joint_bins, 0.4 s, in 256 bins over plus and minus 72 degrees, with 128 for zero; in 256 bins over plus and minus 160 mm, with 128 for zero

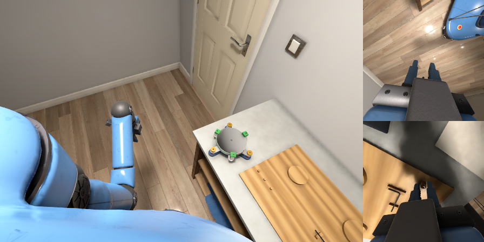R joints 79 -1 102 0 -101 18, 145 -557 40, 0 0 -100, -99 12 0, 20. L joints 25 3 108 2 -109 -108, 420 363 98, 4 -2 -100, -99 -10 -4, 30. Torso joints 798. Base. Camera 98 22 852, 53 17 -83, 31 -95 0

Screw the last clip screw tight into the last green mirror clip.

128 128 128 128 128 128 0 128 128 128 128 128 128 82 128 128 128 128
